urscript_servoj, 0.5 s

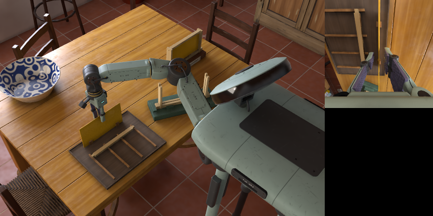R joints 28 107 -88 86 -70 94 -31, 751 154 132, -5 0 -100, 100 -2 -5, 25. Torso joints 618. Camera -221 766 1406, 47 -49 -74, -72 -70 1
servoj([0.4971, 1.8743, -1.5422, 1.5004, -1.2294, 1.6450, -0.5366])
rq_move(202)
set_torso([0.618])

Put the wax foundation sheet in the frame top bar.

servoj([0.5060, 1.8342, -1.5776, 1.5392, -1.2671, 1.5954, -0.5203])
rq_move(204)
